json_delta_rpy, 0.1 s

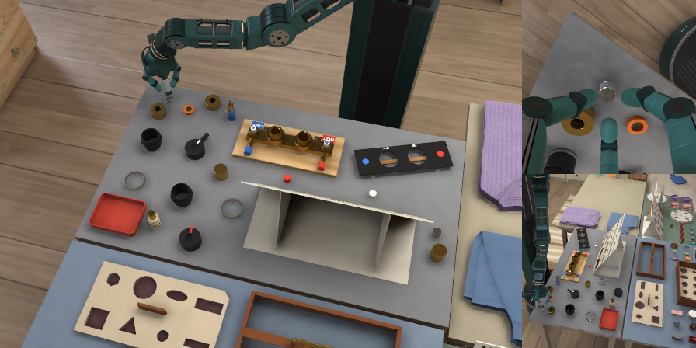R 353 -534 54, 0 0 -100, -25 97 0, 31, tips 0 -24 153, 21 12 153, -20 12 152. Base. Camera 1197 226 1321, -46 -25 -85, -43 90 -3

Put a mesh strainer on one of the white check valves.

{}
